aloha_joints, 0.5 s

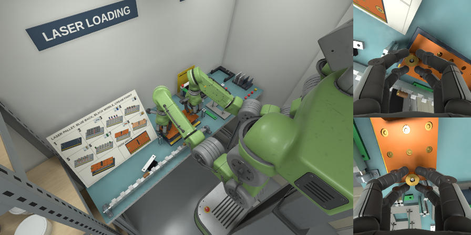R joints -22 8 57 52 115 154 140, 528 -14 55, 0 0 -100, 100 -5 0, 11, tips 19 -13 146, 18 13 146, -18 13 146, -18 -13 146. L joints -1 -10 83 39 122 146 -117, 520 191 61, 0 0 -100, 50 -86 0, 11, tips 19 14 147, 18 -13 147, -18 -13 147, -18 12 147. Torso joints 693. Base. Camera 46 508 874, 48 -40 -78, -64 -77 0
[-0.015, -0.176, 1.448, 0.678, 2.122, 2.548, -2.048, 0.08, 0.019, 0.014, 0.147, 0.018, -0.013, 0.147, -0.018, -0.013, 0.147, -0.018, 0.012, 0.147, -0.388, 0.132, 0.988, 0.899, 1.999, 2.695, 2.440, 0.08, 0.019, -0.013, 0.146, 0.018, 0.013, 0.146, -0.018, 0.013, 0.146, -0.018, -0.013, 0.146, 0.693, 0.000, 0.000, 0.000]

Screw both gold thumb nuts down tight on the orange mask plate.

[-0.016, -0.111, 1.251, 0.896, 1.931, 2.771, -1.083, 0.09, 0.018, 0.014, 0.147, 0.018, -0.014, 0.147, -0.018, -0.014, 0.146, -0.018, 0.013, 0.147, -0.386, 0.079, 1.168, 0.702, 2.138, 2.534, 1.422, 0.10, 0.019, -0.014, 0.146, 0.018, 0.015, 0.146, -0.018, 0.014, 0.146, -0.018, -0.015, 0.146, 0.693, 0.000, 0.000, 0.000]
